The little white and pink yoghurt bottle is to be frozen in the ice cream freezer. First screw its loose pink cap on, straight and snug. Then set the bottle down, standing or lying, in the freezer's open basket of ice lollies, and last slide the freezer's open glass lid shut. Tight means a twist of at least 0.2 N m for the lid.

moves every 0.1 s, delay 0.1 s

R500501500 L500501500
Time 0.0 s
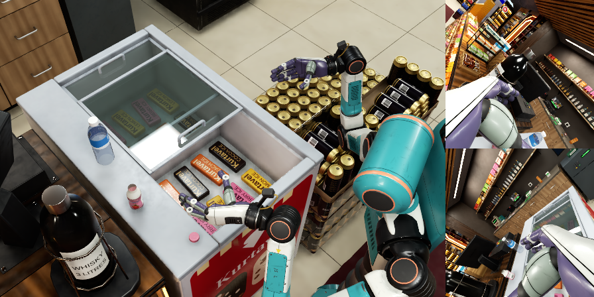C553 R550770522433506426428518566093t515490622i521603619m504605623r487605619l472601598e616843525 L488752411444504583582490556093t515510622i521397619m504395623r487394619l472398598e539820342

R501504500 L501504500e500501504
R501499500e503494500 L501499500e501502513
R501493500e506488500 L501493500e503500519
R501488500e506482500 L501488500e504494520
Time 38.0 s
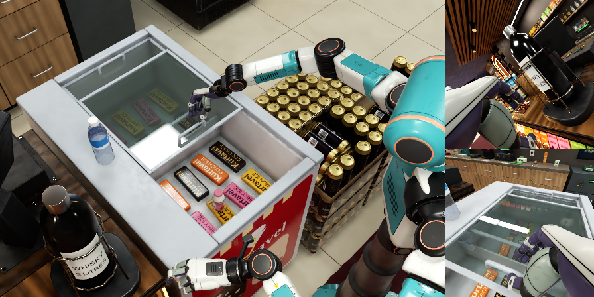C553 R474833539469583454433515572030t515525621i521570622m504571622r488571620l472574608e583764535 L477791368441581499581559506055t516488622i524418623m506418623r491469578l482468570e572773301

R497519496
hold
R501506499500500500500
hold
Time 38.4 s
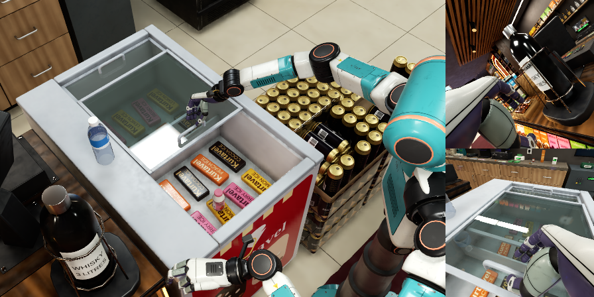C553 R473836538469583454433515573032t515524622i521571623m504571623r488571620l472574608e581765533 L477791368441581499581559506055t516488622i524418623m506418623r491469578l482468570e572773301

R500505500
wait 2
R497513496
R494522491
R494525490500501500500
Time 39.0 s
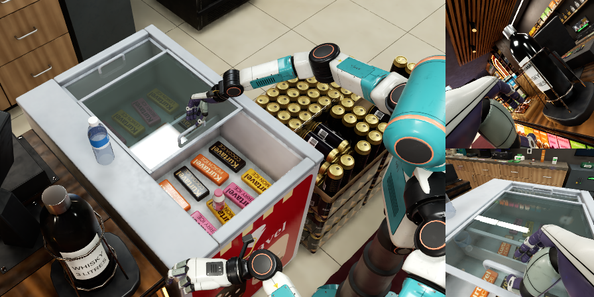C553 R472839537469583454433515573032t515524622i521571623m504571623r488571620l472574608e579767531 L477791368441581499581559506055t516488622i524418623m506418623r491469578l482468570e572773301

R496521491
R498514495
L500505500
L500505500
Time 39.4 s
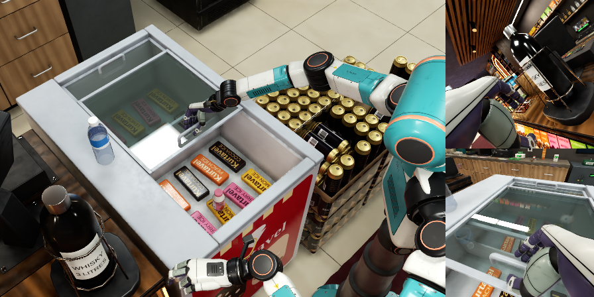C553 R470845534468583454434515573032t515524622i521571623m504571623r488571620l472574608e577770528 L477791368441581499581559506055t516488622i524418623m506418623r491469578l482468570e573773301

Rt500502500i500498500m500499500r500498500l501497500
Rt500505500i500494500m500496500r500494500l501493500
L500505500
Rt500504500i500494500m500496500r500494500l500495500
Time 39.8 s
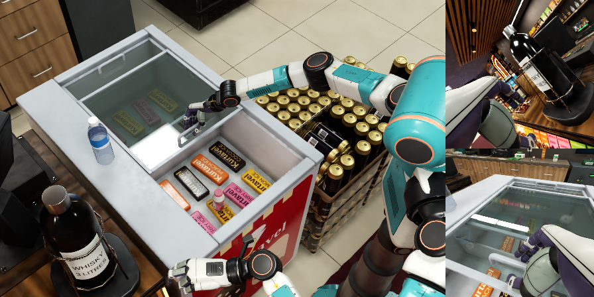C553 R470845534468583454434515573026t515527622i521568623m504569623r488568620l473569608e577770529 L477791368441581499581559506055t516488622i524418623m506418623r491469578l482468570e572773301

Rt500504500i500494499m500496500r500494500l500495500
Rt500504500i500494499m500496500r500494500
Rt500504500i500495499m500496500r500494500l500495500
Rt500504500i500502500m500496500r500494500l500495500
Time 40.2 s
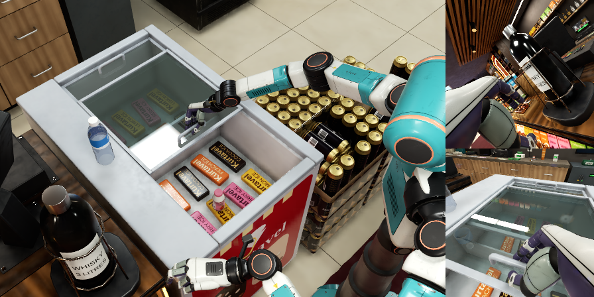C553 R470845534468583454434515573016t515532622i521562622m504564623r488561620l473563608e577770529 L477791368441581499581559506055t516488622i524418623m506418623r491469578l482468570e572773301

Rt500504500m500496500r500494500l500495500
Rt500504500m500496500r500494500l500495500
Rt500504500i500503500m500496500r500495500l500496499
Rt500504500m500496500l500499500
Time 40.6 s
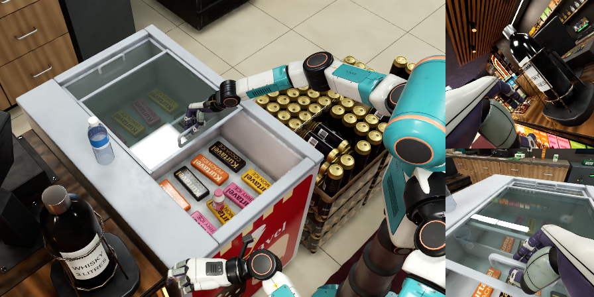C553 R470845534468583454434515573010t515536622i521564622m504559623r488554620l472559608e577770529 L477791368441581499581559506055t516488622i524418623m506418623r491469578l482468570e572773301

R502505498t500499500i500503500m500496500
R507506492t500499500i500503501m500496501r500499499l500502500
R514506484499500499500t500507498i500499500m501499499r500504499l501500500
R524506474498500498500t502520491i500491498m501495497
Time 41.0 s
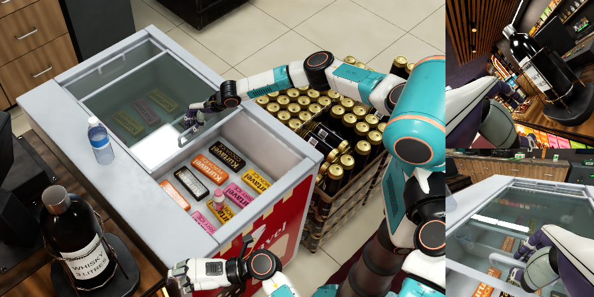C553 R472845532469583454434515573011t515536622i521567623m503557624r487554620l472560608e580769531 L476791368441581499581559506055t516488622i524418623m506418623r491469578l482468570e572773301

R532506467498501498500t504531483i499483495m501491494l500498500
R536506462497501497500t505529482i499484495m501489494l500495499
R537506460497500497500t504528484m500489495r501496499l500494499
R538506459497501498500r501495498l500494499
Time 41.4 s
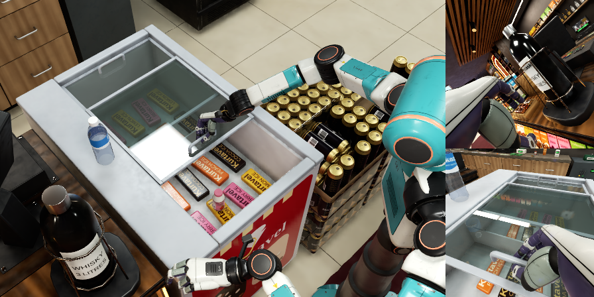C553 R485845518472583452434520572002t515544620i520564622m505557623r487557619l473562608e590768537 L477791368441581499581559506055t516488622i524418623m506418623r491469578l482468570e572773301

R538506458496501498500r500496499l500497500
R539505459496501497500t505527484i500484495r500499500l499498500e516496507
R538504460497501497500
R538504460497501497500r500501500l500494499
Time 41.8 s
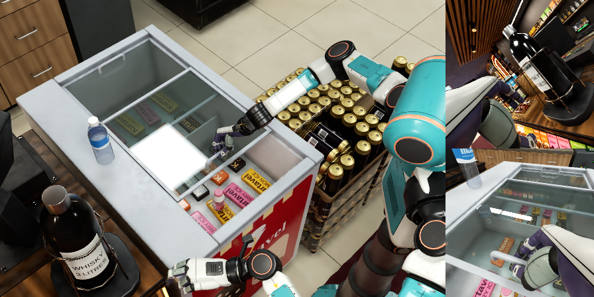C553 R501845501474582449435525572001t515544620i521564622m503556623r488555619l472563608e598767540 L477791368441581499581559506055t516488622i524418623m506418623r491469578l482468570e572773301

R538504460496501497500
R535504463
R531504467497501498500i499485495r500498499l499497499
R524505474
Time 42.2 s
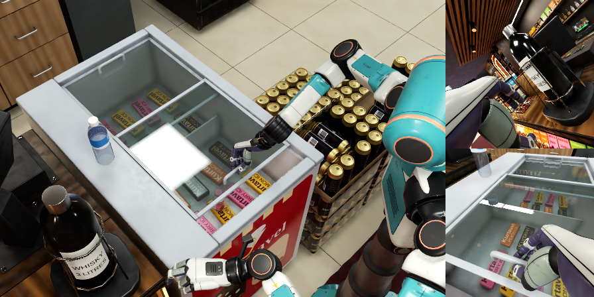C553 R516845485477581446436529571001t515544620i521564622m503556623r488556619l473561608e602769540 L477791368441581499581558506055t516488622i524418623m506418623r491469578l482468570e572773301

R518505481r501497499l499499500
R512505487499501499500l499501500
R509505490
R507505492r500498499l499498500
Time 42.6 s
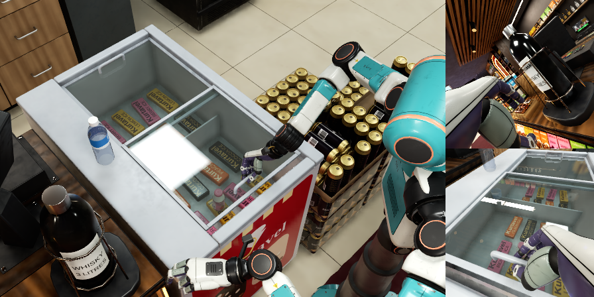C553 R522845478478580445436531571001t514544620i520564622m503556623r488555619l473562608e603770540 L477791368441581499581559506055t516488622i524418623m506418623r491469578l482468570e572773301

R507505492
R506505493t506526484i500484495l499499500
R504504494l499496499
R504504495
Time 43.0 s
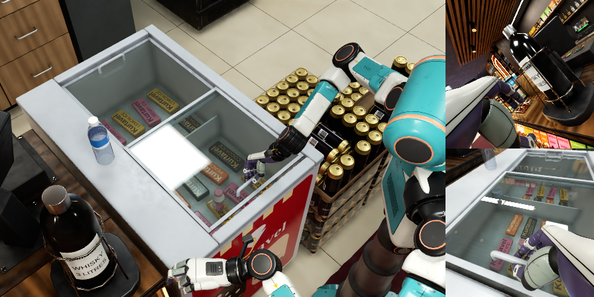C553 R524845476478580445436531571001t515544620i521564622m503556622r488555618l472562608e603771540 L477791368441581499581559506055t516488622i524418623m506418623r491469578l482468570e572773301

R504504495m502491496l499498500
R504504494l499501500
R504504494
Rl499498500
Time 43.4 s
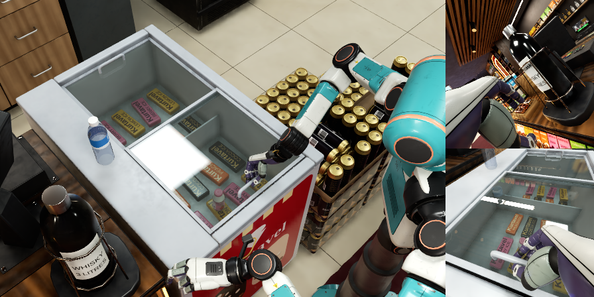C553 R525845475478580444437532571001t515544620i521564622m504557623r488555618l472562608e603771539 L477791368441581499581559506055t516488622i524418623m506418623r491469578l482468570e572773301

hold
hold
R501501499500500500500l500496499
hold
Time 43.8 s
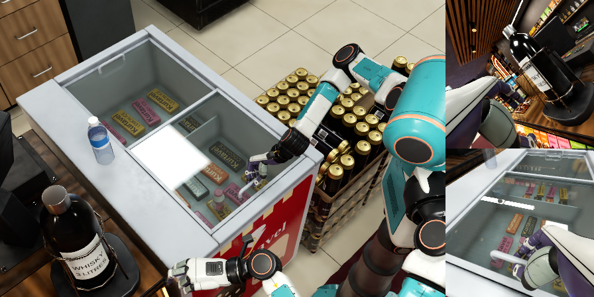C553 R526845475478580444436532570001t515544620i521564622m505557623r488555618l472562608e603771540 L477791368441581499581559506055t516488622i524418623m506418623r491469578l482468570e572773301

hold
Rl500499500
Rt503516492i499490498m500494498r500499500
Rt501503499i500498500m500499500r500499500l499500500
Rt500499500i500501500m500501500r500501500l500499500
Rl499500500
Rt500499499m500500499r500501499l500501500
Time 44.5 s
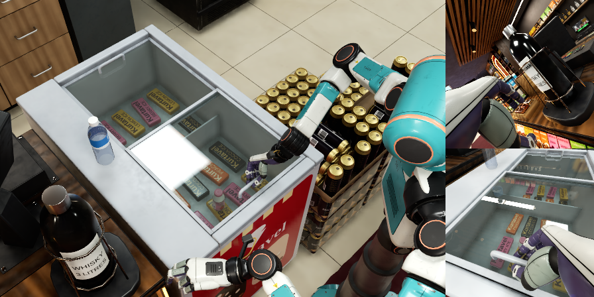C553 R526845475478580444436532570005t515542620i521566623m504559624r488557619l472563608e603771540 L477791368441581499581559506055t516488622i524418623m506418623r491469578l482468570e572773301

Ri500500499m500500499l500501500
Rt500496500i500503500m500503499r500504500l500502500
Rt500490501i500507500m500507499r500509500l500505500
R500503500t500489502i500509501m500507499r500510500l500506500
Rt500491502i500506501m500506499r500506501l500506500
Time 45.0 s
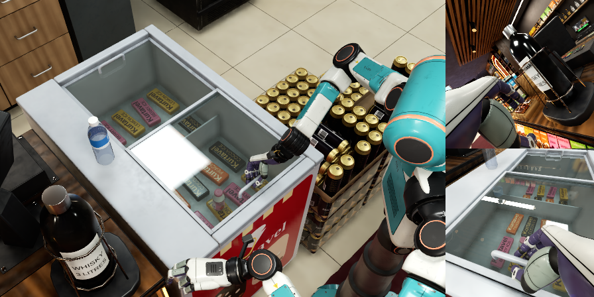C553 R526844474478580444436532570016t515537620i521571622m504565623r488563619l472568608e603771540 L477791368441581499581559506055t516488622i524418623m506418623r491469578l482468570e572773301

R501502502t500495501i500502500m500501500l501502500
R503495506i500498500l501499500
R504485510t500494500i500502500m500502501r500504500l501502500
R501472511499500500500t500491500i500507500m500506500r500507500l500506499 L501505500
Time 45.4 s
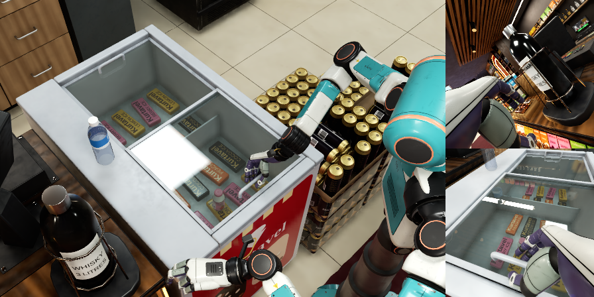C553 R526841476478580445437531571027t515530622i521575623m504569623r487568620l473571608e605767542 L477791368441581499581559506055t516488622i524418623m506418623r491469578l482468570e572773301

R498461510t500488500i500510500m500510500r500506499l500509499
R497458510t500488500i500512500m500511500r500511500l500509498
R496462509t500488500i500511499m500511500r500512500l500510498
R496471507t500488500i500511498m500511499r500513500l499511497
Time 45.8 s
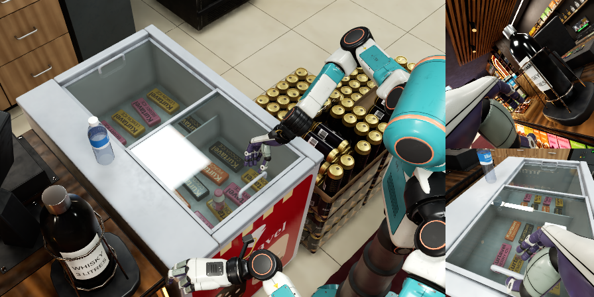C553 R526822481478580444437532571050t515517622i521586623m504579623r487578619l473581607e608755546 L477791368441581499581559506055t516488622i524418623m506418623r491469578l482468570e572773301

R497482504t500490500i500509498m500510500r500511500
R499494502i500505499
Ri500501500r500503500l500502499
Ri500498500
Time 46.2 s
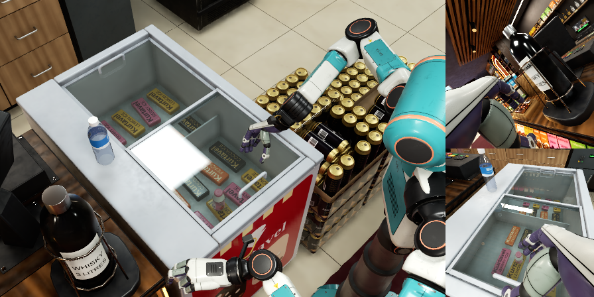C553 R525813483478580444437532571072t515506622i521596621m504590623r487590620l472590604e609752547 L477791368441581499581559506055t516488622i524418623m506418623r491469578l482468570e572773301

hold
Ri500498501
Ri500498501
Ri500497501
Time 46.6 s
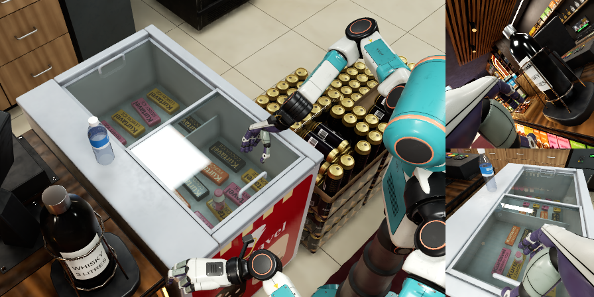C553 R525814483478580444437532571071t514506622i521594622m504590623r487590620l472591604e609752547 L477791368441581499581559506055t516488622i524418623m506418623r491469578l482468570e572773301

Ri500497501
hold
hold
Ri500499500
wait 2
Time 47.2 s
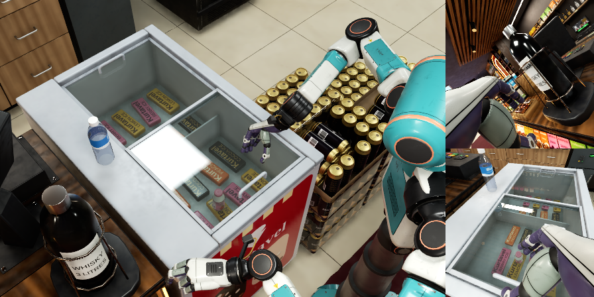C553 R525814483478580444437532571069t514506622i521590623m504590623r487590620l472591604e609752547 L477791368441581499581559506055t516488622i524418623m506418623r491469578l482468570e572773301

hold
hold
hold
hold
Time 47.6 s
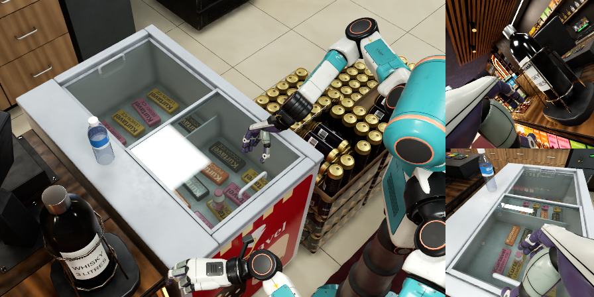C553 R525814483478580444437532571069t514506622i521590622m504590623r487590620l472591604e609752547 L477791368441581499581559506055t516488622i524418623m506418623r491469578l482468570e572773301

done
